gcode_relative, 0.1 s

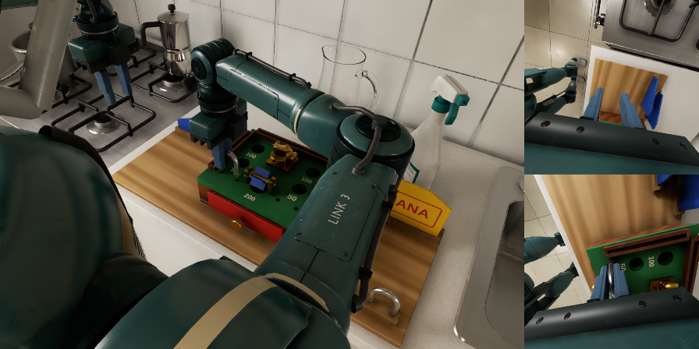R 440 86 1028, 0 0 -100, 100 0 0, 10. L 404 314 1118, 0 0 -100, 100 0 0, 31. Base. Camera 18 -277 1515, 61 39 -69, 55 -83 2

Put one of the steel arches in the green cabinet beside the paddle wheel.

T1 G91 G1 X0.2 Y0.5 Z-1.6 A0.0 B0.0 C0.0 S0.1
